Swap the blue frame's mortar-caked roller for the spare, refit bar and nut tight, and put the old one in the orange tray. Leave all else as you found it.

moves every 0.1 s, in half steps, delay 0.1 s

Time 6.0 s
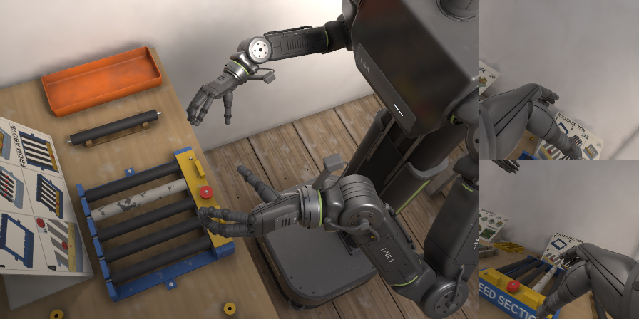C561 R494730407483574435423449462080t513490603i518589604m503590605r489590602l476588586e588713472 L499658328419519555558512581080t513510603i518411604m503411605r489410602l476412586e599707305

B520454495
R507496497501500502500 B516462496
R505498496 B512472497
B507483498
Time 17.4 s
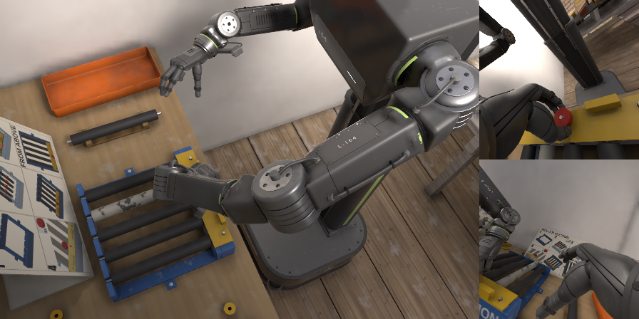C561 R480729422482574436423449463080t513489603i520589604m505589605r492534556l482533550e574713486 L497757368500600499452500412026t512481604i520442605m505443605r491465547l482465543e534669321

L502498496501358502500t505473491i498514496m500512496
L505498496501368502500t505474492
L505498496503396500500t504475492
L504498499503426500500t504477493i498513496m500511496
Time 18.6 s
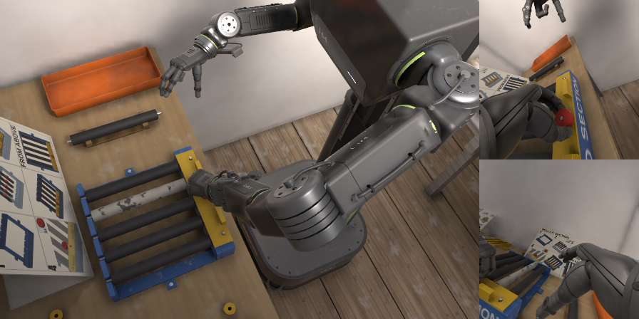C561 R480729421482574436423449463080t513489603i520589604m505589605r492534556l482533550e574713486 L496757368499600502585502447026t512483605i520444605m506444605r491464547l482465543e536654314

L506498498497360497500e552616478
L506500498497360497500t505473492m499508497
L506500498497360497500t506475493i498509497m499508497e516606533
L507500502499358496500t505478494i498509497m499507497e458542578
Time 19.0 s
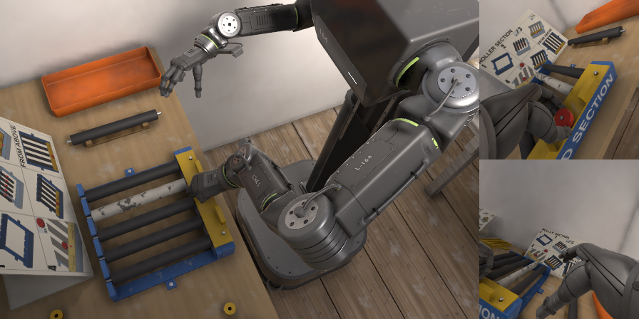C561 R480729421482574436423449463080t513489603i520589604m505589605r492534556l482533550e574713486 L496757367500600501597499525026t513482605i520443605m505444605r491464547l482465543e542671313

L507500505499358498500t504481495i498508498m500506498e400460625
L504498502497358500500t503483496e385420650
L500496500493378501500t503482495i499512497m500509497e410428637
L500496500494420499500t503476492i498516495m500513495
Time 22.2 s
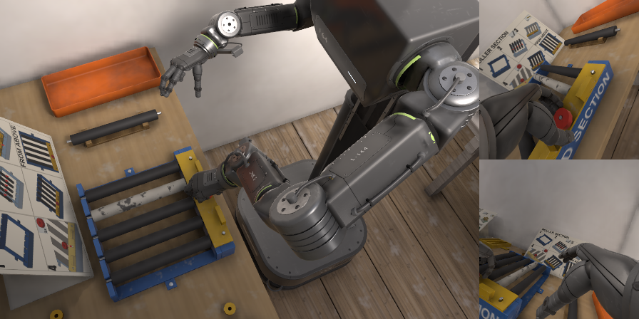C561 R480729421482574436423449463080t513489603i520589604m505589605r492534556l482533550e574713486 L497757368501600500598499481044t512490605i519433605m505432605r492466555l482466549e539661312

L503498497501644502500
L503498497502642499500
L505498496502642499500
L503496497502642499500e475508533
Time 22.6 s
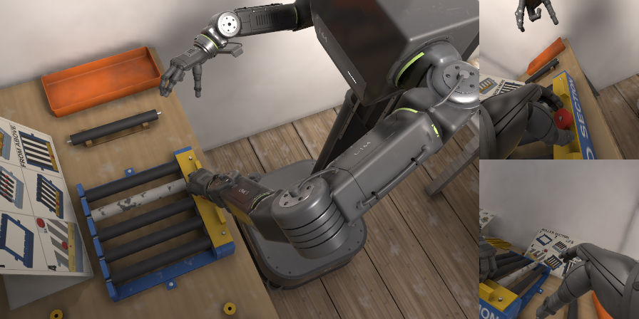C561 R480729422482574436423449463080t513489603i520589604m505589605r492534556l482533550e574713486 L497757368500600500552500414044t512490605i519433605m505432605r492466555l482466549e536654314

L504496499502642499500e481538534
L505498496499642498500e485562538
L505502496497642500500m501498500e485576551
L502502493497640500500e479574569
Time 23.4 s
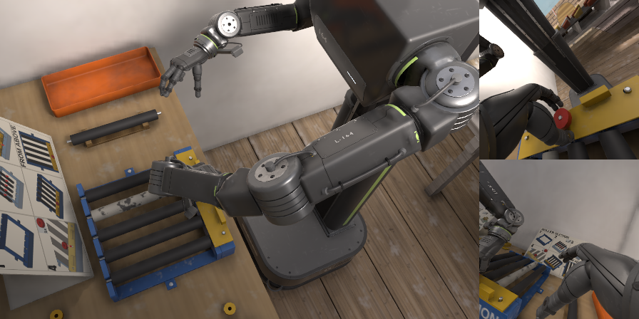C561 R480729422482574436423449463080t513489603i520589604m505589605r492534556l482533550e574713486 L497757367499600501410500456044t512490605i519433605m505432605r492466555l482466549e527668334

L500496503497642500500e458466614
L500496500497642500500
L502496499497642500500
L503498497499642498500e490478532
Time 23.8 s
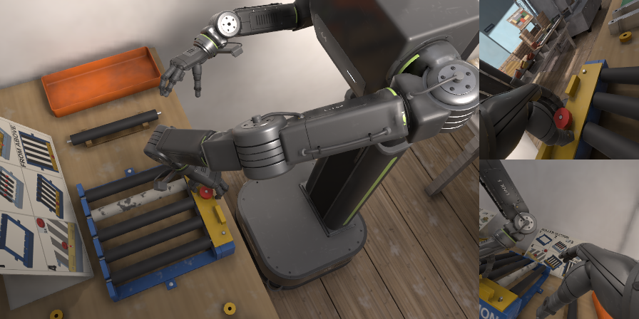C561 R480729422482574436423449463080t513489603i520589604m505589605r492534556l482533550e574713486 L497757368500600501407500536044t512490605i519433605m505432605r492466555l482466549e521663350

L502498499500642500500e495482507
L503498500500642500500e499492486
L501498502500642500500e503492472
L503500503500642503500e509498451
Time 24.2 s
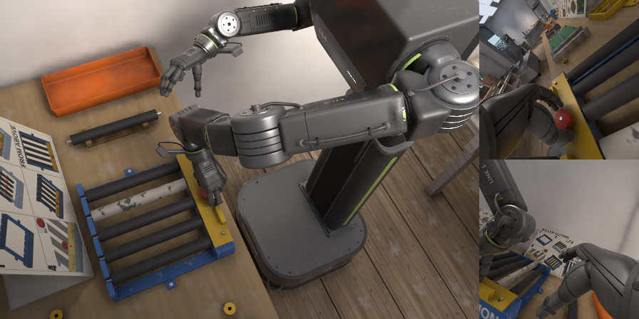C561 R480729422482574436423449463080t513489603i520589604m505589605r492534556l482533550e574713486 L497757367501600500464500593043t512490605i519433605m505434605r492466555l482466549e521660349

L501500502501642502500e515502436
L503500503501642502500e519502428
L503498503501636502500
L505498503501600502500
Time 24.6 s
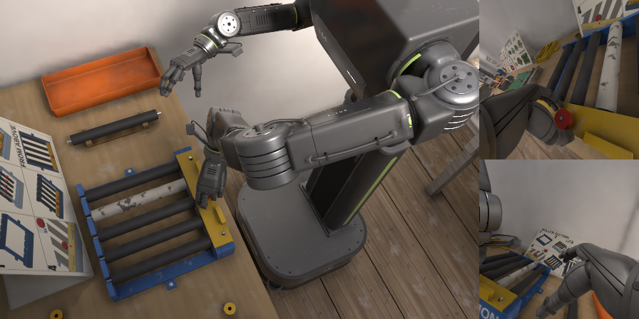C561 R480729422482574436423449463080t513489603i520589604m505589605r492534556l482533550e574713486 L497757367501600500544500590044t512490605i519433605m505432605r492466555l482466549e523660339

L505498503501556502500
hold
hold
L502498499
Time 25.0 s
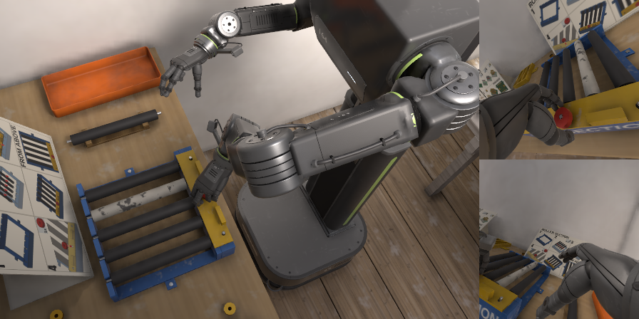C561 R480729422482574436423449463080t513489603i520589604m505589605r492534556l482533550e574713486 L497757368500600500565500576044t512490605i519433605m505432605r492466555l482466549e524658336

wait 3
L502498499
hold
hold
L502500499t500495500i500505500m500505500l500501501
L502500499498500501500t500489500i500511500m500510500
Lt501494500i500503500m500502500
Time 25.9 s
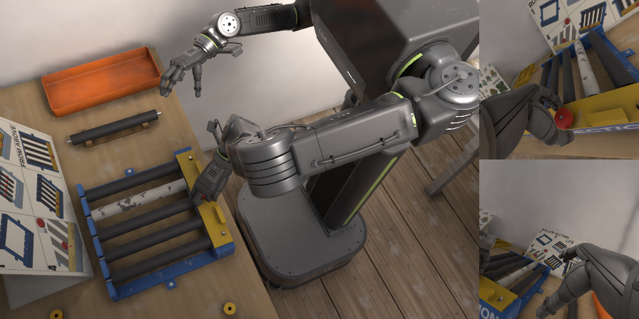C561 R480729422482574436423449463080t513489603i520589604m505589605r492534556l482533550e574713486 L497757368500600500564500577039t512487605i519436606m505435605r492466555l482467550e524658336

Lt502480495i499509498m500509498r500500498l501500499
Lt504467487i499515495m499515494l501500498
L503500497500492500500t503469488m499514495r500500497
L500498497500454500500t503468486i498516495m499515494l501500498
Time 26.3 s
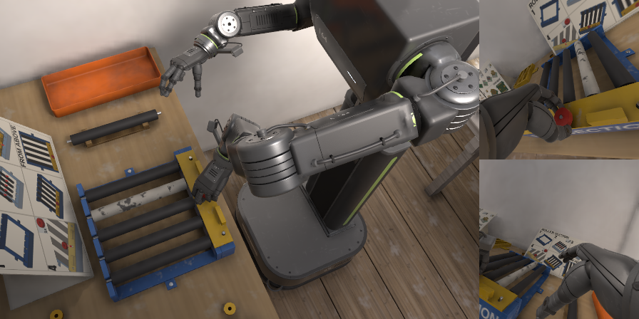C561 R480729422482574436423449463080t513489603i520589604m505589605r492534556l482533550e574713486 L497757368500600500564500577026t513480604i520441605m505441604r492466554l482467549e524658337

L499498496500410500500t504464483i497518494m500516493r500500498l501500498e496524529
L502498496500376500500t505462481i497519493m500517493r500500498e487514554
L502498496500364500500t504465484i498517495m500515495r500500498l500500498e483502568
L503498497498358501500t504468487i499514496m501512496r500500498l500500498e485498567
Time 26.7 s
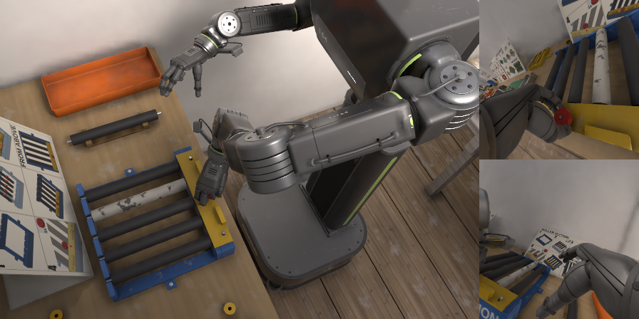C561 R480729422482574436423449463080t513489603i520589604m505589605r492534556l482533550e574713486 L497757368500600500519500598025t512480604i519442605m504442604r492466551l483467546e522660344

L503498497498358501500t503472489i499512496m501510496r500500498e490504554
L503498497498356501500t503475491i499510497m501509497r500500498l500499498e496508539
L503498497500358500500t503477493i498509498m500508497r500499498e497512528
L503498497500358500500t504479494i498507499m500506498e502516509
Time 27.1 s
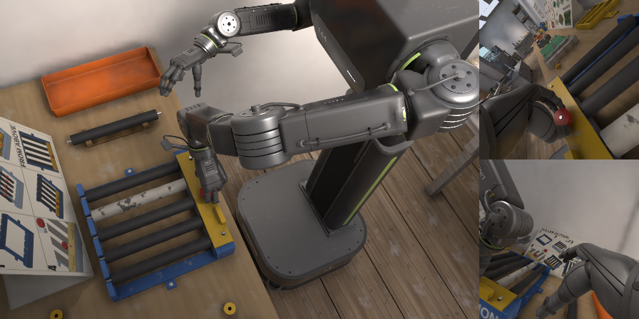C561 R480729422482574436423449463080t513489603i520589604m505589605r492534556l482533550e574713486 L497757367500600499441500581026t511481604i520443604m505442604r492466549l482467544e521661351

L502498499501358502500t505480494i498506498l500499499
L502498499501356502500t505481495i499506498m500506498r500499499
L503500497501356502500t505481495i499507498e527540422
L503500497500356500500t505474491i498512497m500511496r499499499l500499500e537538403
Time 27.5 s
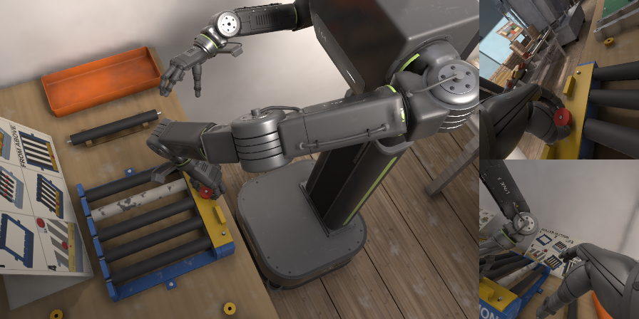C561 R480729422482574436423449463080t513489603i520589604m505589605r492534556l482533550e574713486 L497757368499600500401499511027t512480604i520441605m505441604r492465547l482466543e523665345

L503498497502358499500t505469488i498515496m500513495r499499500
L503498497502358499500t505468486i498516495m500514494
L503498497501358502500t506465485i497519494m499517494r500499500e561506381
L503498497501356502500i497518494
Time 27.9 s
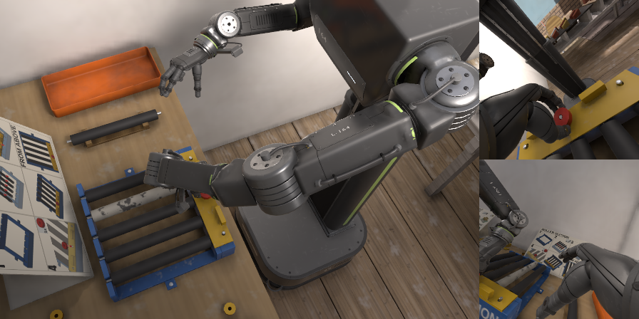C561 R480729422482574436423449463080t513489603i520589604m505589605r492534556l482533550e574713486 L497757368500600499424499435025t511479604i521442605m505441604r491464547l482465543e531668327

L503498497501356502500t507468487i497517495m500516495
L502498499503356500500t506470489i497515496m501513496
L502498499503360500500t505474491i497514497m501512496
L503498497504386502500t504477492i498513496m500511496
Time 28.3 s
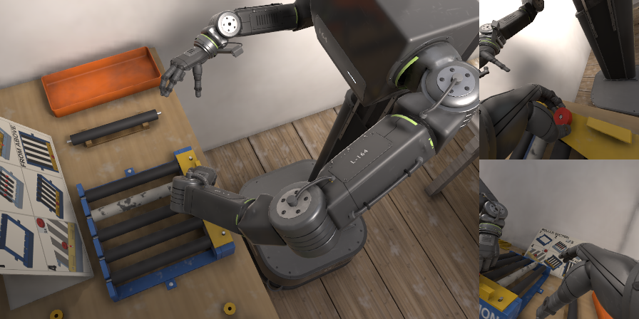C561 R480729422482574436423449463080t513489603i520589604m505589605r492533556l482533550e574713486 L497756367500600498497498400025t513479604i520441605m505441605r491464547l482465543e540664312

L503500500504414502500t503479494i498512497m500510497
L503500500503436500500t502481494i498511497m500509497
L503498500501444502500t502482495m500508497
L501498502501448502500t502482495e469452528
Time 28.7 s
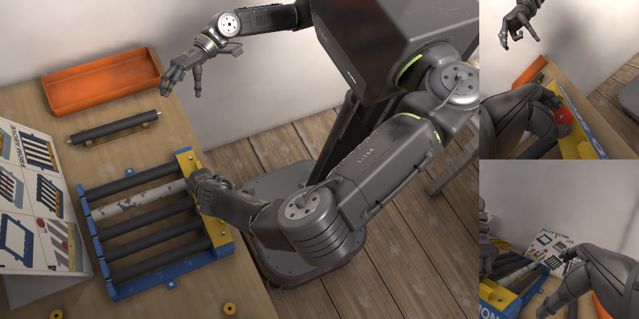C561 R480729421482574436423449463080t513489603i520589604m505589605r492534556l482533550e574713486 L497756367500600500547500411026t513480604i520441605m505441605r491464547l482465543e537655312

L501498502501432502500t503479494i498512497m500509497e478474523
L500498500500404500500t504476493i498512497m500510497e495500507
L502498499497378500500t504474492e514538491
L502500499496366498500t503475492i498510497m501508497e536584478
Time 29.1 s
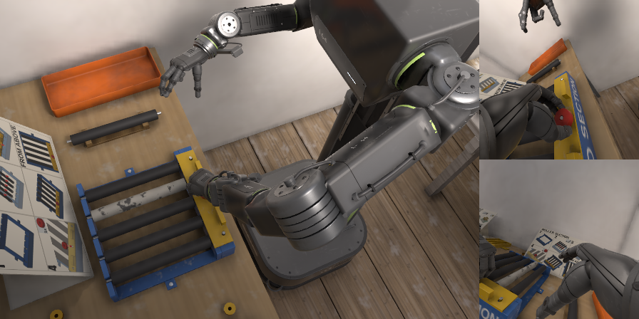C561 R480729421482574436423449463080t513489603i520589604m505589605r492534556l482533550e574713486 L496756368499600502580502440026t513482605i520443605m504444605r491464547l482465543e536653314

L504500499497362497500t502476493i499509498m501506498e555622479
L505500496497360497500t503477494i499508498
L505500496499360498500t504478494m500506498e516604533
L506502501499366498500t504480495e458540575
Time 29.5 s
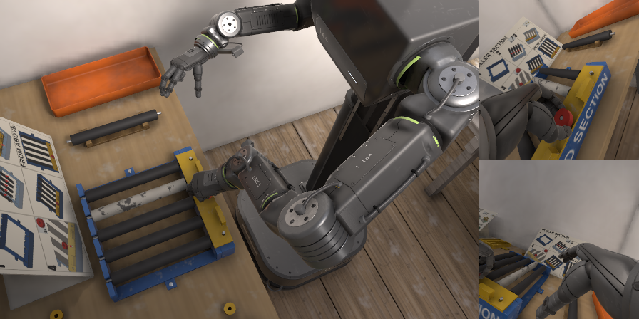C561 R480729421482574436423449463080t513489603i520589604m505589605r492534556l482533550e574713486 L497756367500600500599500516026t513481605i520443605m505443605r491464547l482465543e542672313

L505502503499370498500t502482495i498508498m500505498e404460617
L501500502498368501500t502482495m500506498e384416646
L500498497496376501500t502482495i498511497m500508497e408422637
L500496497496412501500t503475492i498515496m500512496e448454594
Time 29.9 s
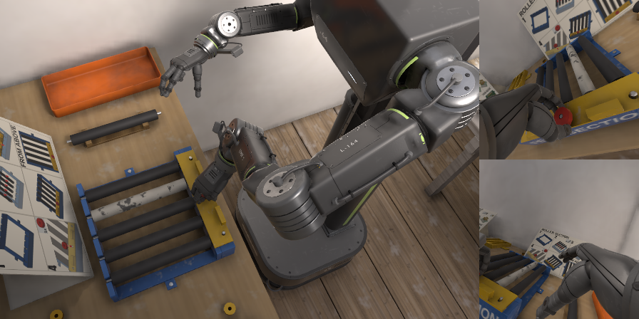C561 R480729422482574436423449463080t513489603i520589604m505589605r492534556l482533550e574713486 L497757368501600501560499580026t513480604i520441605m505441605r491464547l482465543e526664333

Lt504471489i498516495m500513495
Lt504470489
Lt504472490i497514496m500511496
hold
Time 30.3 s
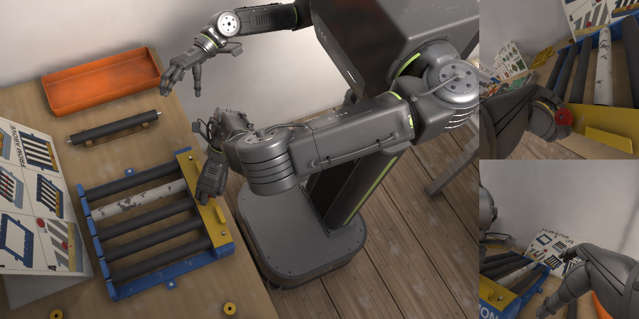C561 R480729422482574436423449463080t513489603i520589604m505589605r492534556l482533550e574713486 L497756367500600500535500594026t513481605i521442605m505443604r491464547l482465543e524661339

Lt503475492i498512497m500509497
Lt501488498i500506499m500504499
L502500499t500501500i501500500m500500499
Lt500501500i500499500m500499500
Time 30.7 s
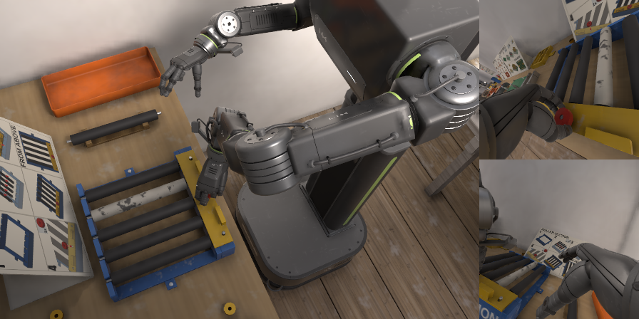C561 R480729422482574436423449463080t513489603i520589604m505589605r492533556l482533550e574713486 L497756367500600500535500594027t513482605i521442605m505442605r491464547l482465543e524661339

Lt500501500i500498500m500498500
Lt500501500i500498500m500498500
Lt500503500i500496500m500496500
Lt500508499i500492500m500492500r500502502l500502502
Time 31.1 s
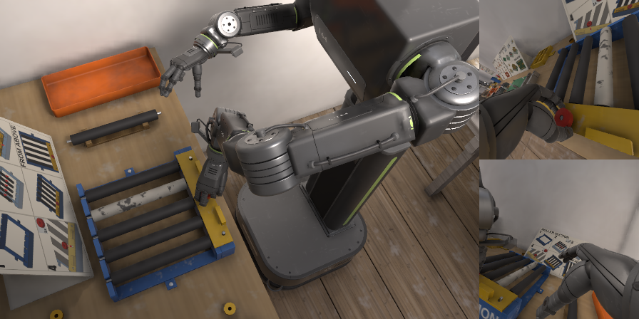C561 R480729422482574436423449463080t513489603i520589604m505589605r492534556l482533550e574713486 L497756367500600500535500594033t513485605i521439605m505439605r491464547l482465543e524661339

Lt500506500i499494500r500501503l500501502
Lt500503500r500502506l500502504
hold
Lt500499500r500500503l500500502
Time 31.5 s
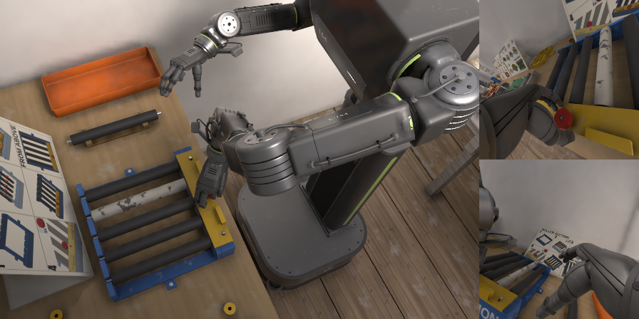C561 R480729422482574436423449463080t513489603i520589604m505589605r492533556l482533550e574713486 L497756367500600500535500594045t513490605i520433605m505432605r492466553l481467547e524661339

Lr500500502l501500501
L502498499500532500500m500500501r500500502l501500501e506500482
L503500497500578500500l500500501e515494455
L503500497500616500500l500500501e533500419
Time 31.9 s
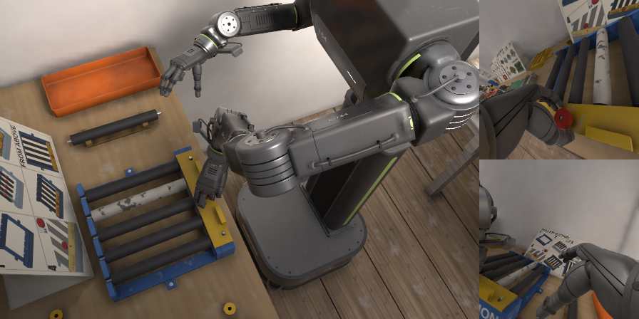C561 R480729422482574436423449463080t513489603i520589604m505589605r492534556l482533550e574713486 L497756367501600499549500587044t513489605i520433605m505432605r492466555l482467548e524661336

L504500499503634500500l500500501e552510393
L506498501503640500500l500500501e571516378
L504498499501642502500e579514382
L503496500501644504500
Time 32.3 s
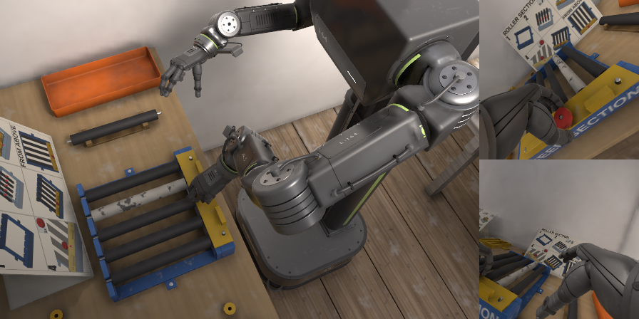C561 R480729422482574436423449463080t513489603i520589604m505589605r492533556l482533550e574713486 L497757367502600500597498526044t513489605i520433605m505432606r492466555l482467549e534663319

L502496499503644503500l501500501
L503496500501644502500
L504498499502642499500
L503498497502642499500
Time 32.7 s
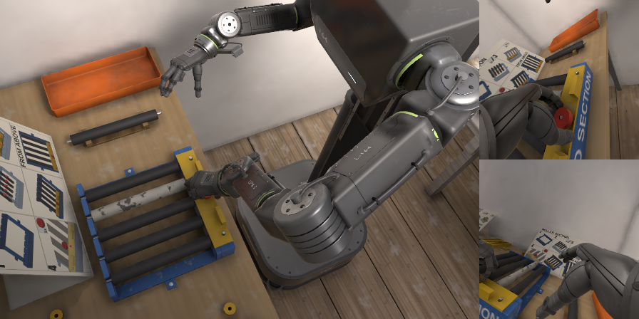C561 R480729422482574436423449463080t513489603i520589604m505589605r492533556l482533550e574713486 L497757368500600499584499446044t513489605i520433605m505432606r492466555l482467550e538656312

L503496497502642499500
L503496497502642499500e474500534
L503496497502642499500e479528535
L503498497499642498500e485560535
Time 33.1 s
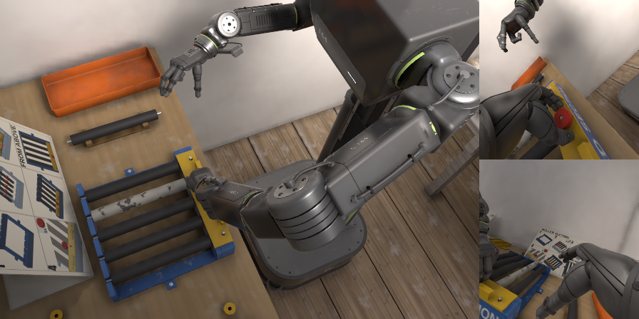C561 R480729422482574436423449463080t513489603i520589604m505589605r492534556l482533550e574713486 L497756368499600500517501401044t513489605i520433605m505433606r492466555l482467550e534655316

L505500496499642498500e487576544
L502500493496642498500e482580561
L501500494497642500500
L502500496497640500500
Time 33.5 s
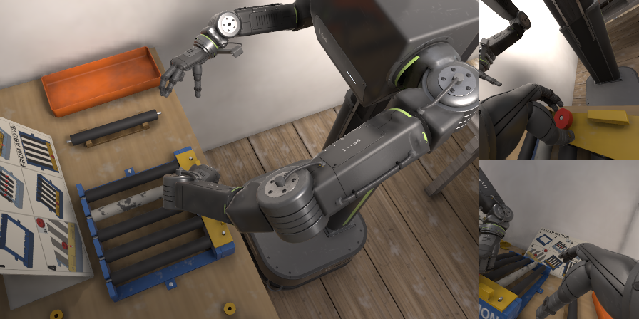C561 R480729422482574436423449463080t513489603i520589604m505589605r492534556l482533550e574713486 L497756367499600500438500421044t513489605i520433605m505432606r492466555l482467550e531666325

L502498499499640498500
L501498502496642498500e455490616
L501498502497642500500e455468616
L501496502497642500500
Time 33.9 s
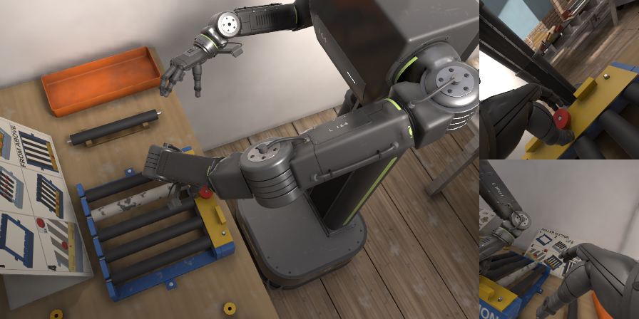C561 R480729422482574436423449463080t513489603i520589604m505589605r492534556l482533550e574713486 L497757367499600501400499492044t513489605i520433605m505432606r492466555l482467550e524666342

L500496500497642500500
L502496499497642500500e486474543
L502498499497642500500e494480515
L502498499499642498500e498490494
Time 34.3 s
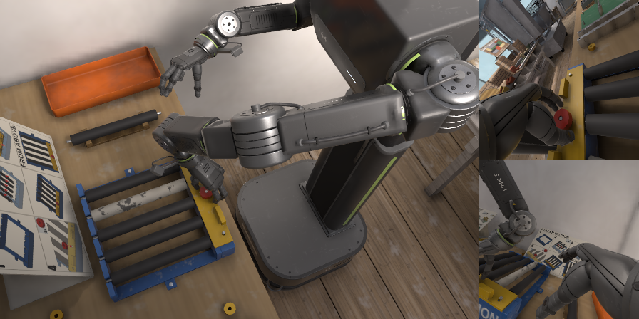C561 R480729422482574436423449463080t513489603i520589604m505589605r492534556l482533550e574713486 L497757367500600500426500568044t513489605i520433605m505432606r492466555l482467550e521661351

L501498502499644498500e503492475
L501498502500644500500e507496455
L501498502500642500500e513502443
L501498502501642502500m501498500e519504431
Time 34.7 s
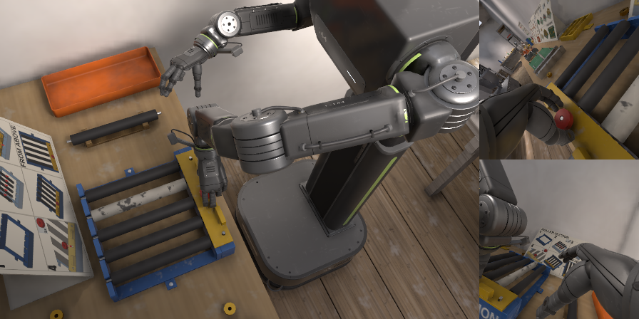C561 R480729422482574436423449463080t513489603i520589604m505589605r492534556l482533550e574713486 L497757367501600500501500600044t513489605i520433605m505433606r492466555l482467550e522660345

L501498502501640502500e519494431
L504498505501610502500
L504498505501564502500
hold
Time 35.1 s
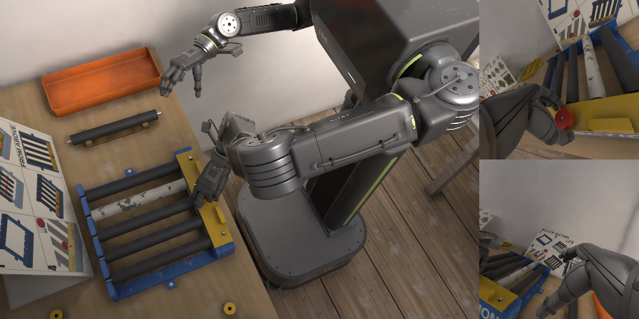C561 R480729422482574436423449463080t513489603i520589604m505589605r492534556l482533550e574713486 L497756367500600500562500578044t513489605i520433605m506432606r492466555l482467550e524659336

hold
L502498499
hold
Lt500496500i500504500m500504500
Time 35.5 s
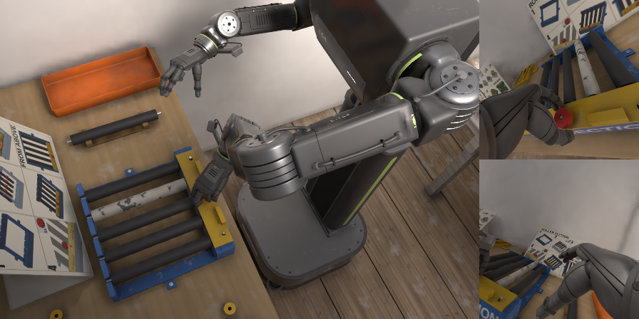C561 R480729422482574436423449463080t513489603i520589604m505589605r492533556l482533550e574713486 L497756367500600500564500577044t513489605i520433605m506432605r492466555l482467550e524658335

Lt500490500i500510500m500510500
Lt500497500i500502500m500502500
Lt501484497i499507499m499508498r500500499l500500499
Lt503470490i499515496m499514495r500500497l500500498
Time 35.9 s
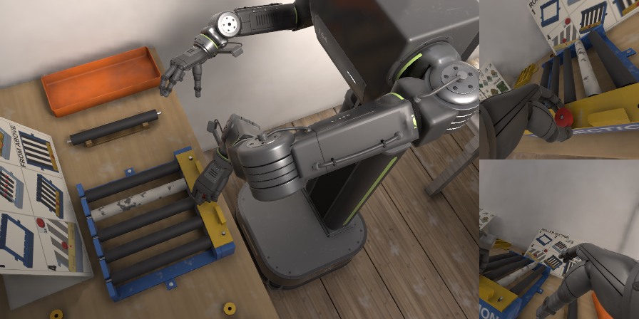C561 R480729422482574436423449463080t513489603i520589604m505589605r492534556l482533550e574713486 L497756367500600500564500577031t513482605i519439605m505438605r492466555l482467550e524658335

Lt505458479i498523492m499522491
L502498499498488501500m499518492l501500498
L500498497500446503500t505460479i497522492m499518492r500500498l501500498
L500498497500402500500t505462481i497521493m500517493r500500498e490516542
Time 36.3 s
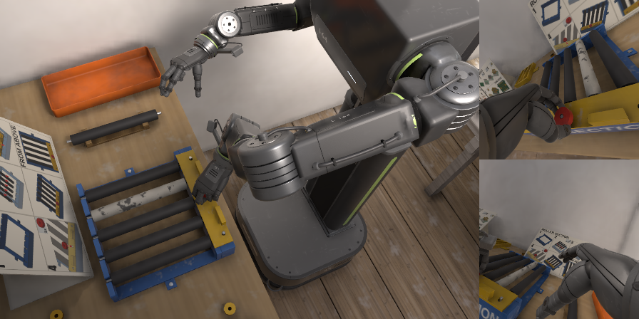C561 R480729422482574436423449463080t513489603i520589604m505589605r492534556l482533550e574713486 L497756368500600500557500582025t512480604i520441605m504443604r492466552l483467547e524660336

L500498497500372500500t505465484i498518494m501515494r500500498l500500498e482504566
L502498499500362500500t505470489i499515496m501511496r500500498l500500498e480494573
L502498499498358501500t505475492i499512497m500509497r500500498e486498563
L502498499500356500500t505480494i498509498m499507498r500499498l500500498e492502550
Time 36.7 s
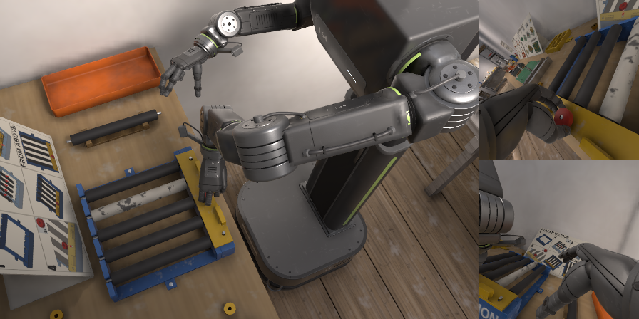C561 R480729422482574436423449463080t513489603i520589604m505589605r492534556l482533550e574713486 L497756368500600500485500599025t510481604i521442605m506443604r492466550l482467545e521660346

L502498499500356500500t505484496i498507499m499505499r500499498l500499498e496508537
L502498499500358500500t505486497i498505499m500503499e499512521
L502498499500358500500t505487497r500499499e503518503
L502498499501358502500t505485497l500499500
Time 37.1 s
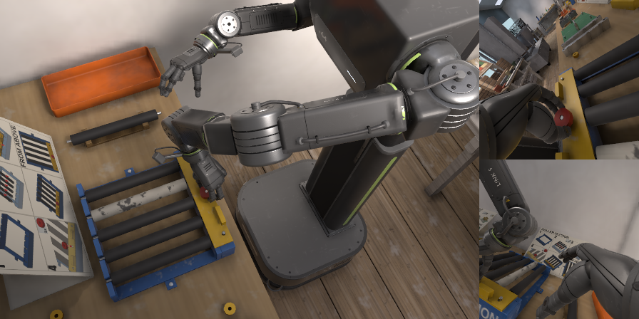C561 R480729422482574436423449463080t513489603i520589604m505589605r492534556l482533550e574713486 L497756368500600500417500556027t511482604i519442605m505442605r492465548l482466543e521662351

L502498499501358502500t505479495i499508498m500506498e519532444
L502498496500356500500t506471490i499513496m500511496r499499500e532540415
L503500495502356499500t506471489i499515495e540538398
L503500495502356499500t505472490r500499499
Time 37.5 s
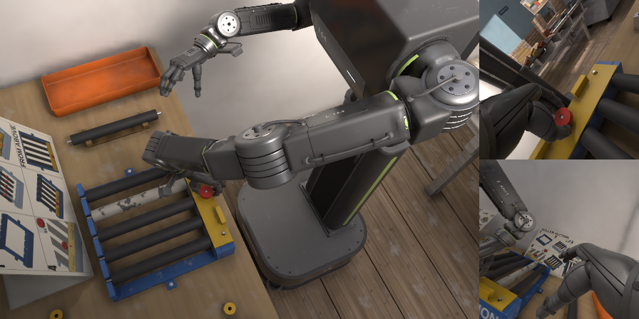C561 R480729422482574436423449463080t513489603i520589604m505589605r492533556l482533550e574713486 L497756368499600499403499476026t512480604i520442605m506442605r491464548l482465543e525667339

L503498495503358500500i498514496m499511496e555512383
L503498495501358502500t506474491i498513496m499510496e566508382
L503498495501356502500t507476492i498512497m499509497
L505498496503356500500t507478493i498511497m500508497
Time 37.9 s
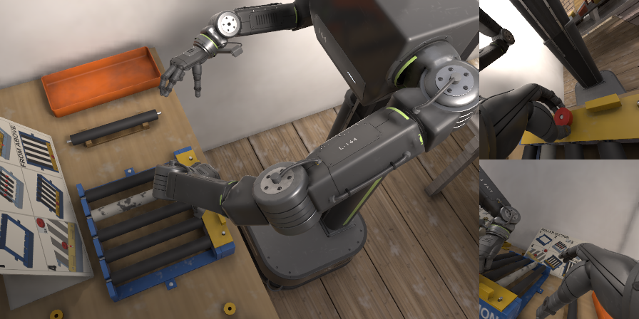C561 R480729422482574436423449463080t513489603i520589604m505589605r492534556l482533550e574713487 L497756368499600498451498413026t511480604i520441605m505442605r492464547l482465543e535668321

L505498496503356500500t507480494
L506498498503364500500t506480494m500508498
L506498498504388502500
L507498499504412502500t504478493i498513497m500509497
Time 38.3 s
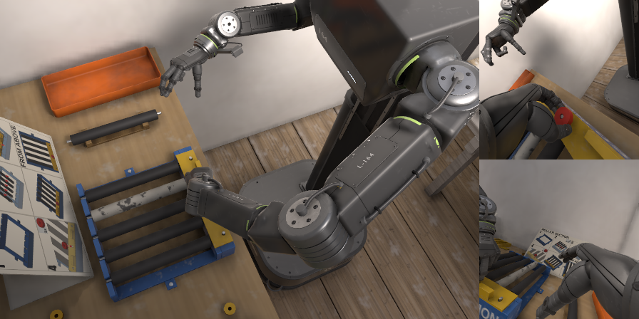C561 R480729422482574436423449463080t513489603i520589604m505589605r492534556l482533550e574713487 L496756367500600498527498404026t514480604i520440605m505442605r492464547l482465543e541661310

L507498502506428501500
L504498502503434500500t504477492i499514496m500510496e461446534
L503498503503418500500e473468527
L503498500500392500500m500509497e493500508
